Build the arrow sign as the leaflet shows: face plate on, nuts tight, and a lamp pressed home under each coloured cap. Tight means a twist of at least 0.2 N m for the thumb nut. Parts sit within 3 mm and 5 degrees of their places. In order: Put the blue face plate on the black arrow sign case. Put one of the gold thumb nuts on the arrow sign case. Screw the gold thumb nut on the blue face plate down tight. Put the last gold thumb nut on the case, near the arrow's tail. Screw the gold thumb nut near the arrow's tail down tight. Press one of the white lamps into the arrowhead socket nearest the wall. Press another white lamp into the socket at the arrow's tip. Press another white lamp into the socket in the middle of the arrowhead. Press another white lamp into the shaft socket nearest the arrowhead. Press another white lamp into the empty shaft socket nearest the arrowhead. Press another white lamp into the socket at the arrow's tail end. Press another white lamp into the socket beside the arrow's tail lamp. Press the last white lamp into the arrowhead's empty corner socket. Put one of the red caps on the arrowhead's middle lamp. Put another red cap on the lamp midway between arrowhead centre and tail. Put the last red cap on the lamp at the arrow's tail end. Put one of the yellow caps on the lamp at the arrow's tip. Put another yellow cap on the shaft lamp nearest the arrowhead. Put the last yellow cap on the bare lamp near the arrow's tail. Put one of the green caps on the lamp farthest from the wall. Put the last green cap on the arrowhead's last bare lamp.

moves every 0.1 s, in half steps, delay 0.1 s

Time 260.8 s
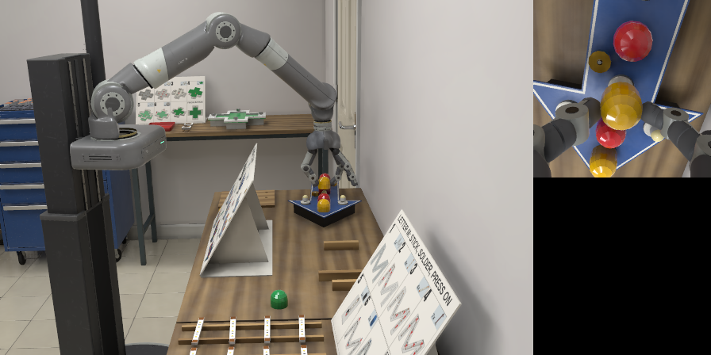C516 R542646745502600500600498506035t500469675i530595676m500526677r470595676e464519722

hold
hold
R501514497
R500528496
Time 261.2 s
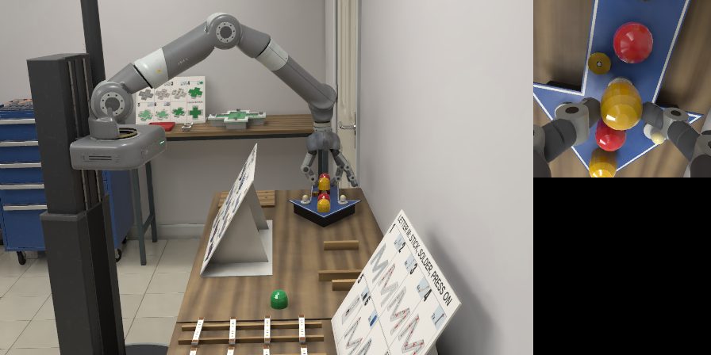C516 R542647745503600500600497506035t500469675i530595676m500526677r470595676e464519722

R499532498
R500528500
R500524500
R500520500
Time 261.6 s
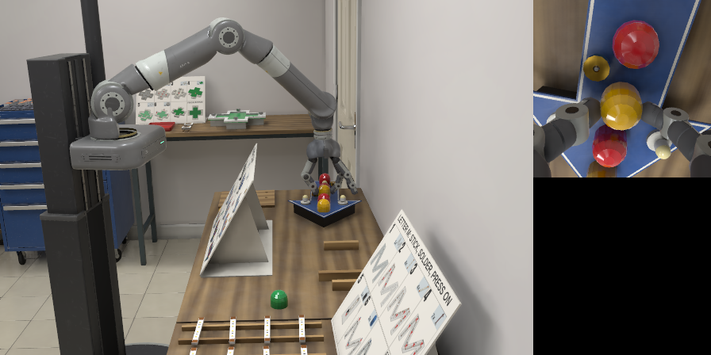C516 R542654745502600500600498506035t500469675i530595676m500526677r470595676e466523722

R499518498
R499518498
R500516500
hold
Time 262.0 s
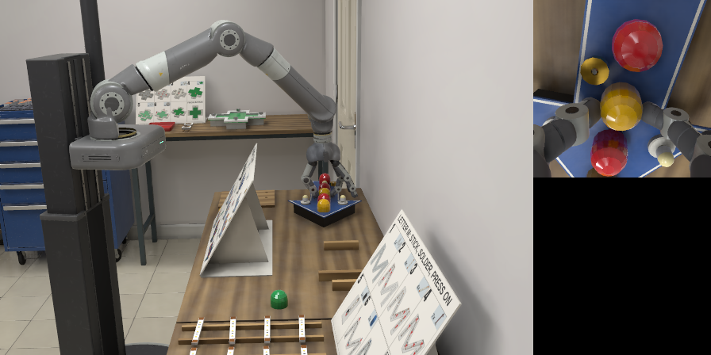C516 R542656745503600500600497506034t500469675i530595676m500526677r470595676e467525722

R500514500
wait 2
R500504500
R500494500
R500494500
hold
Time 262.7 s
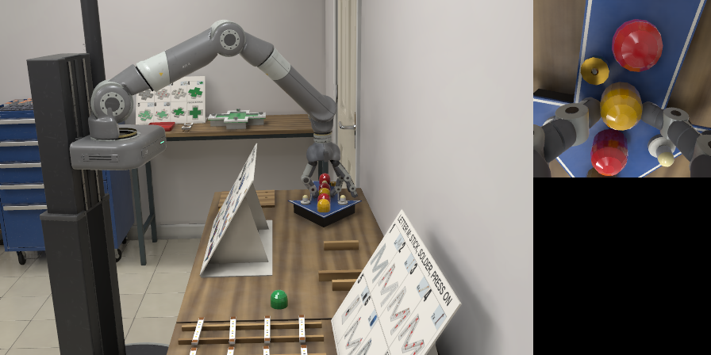C516 R542656745503600500600497506035t500469675i530595676m500526677r470595676e467524722

hold
Rt500510498m500486496
Rt500501500m500499500
Rt500499500m500501500
Rt500498500m500502500
Rt500497499m500503499
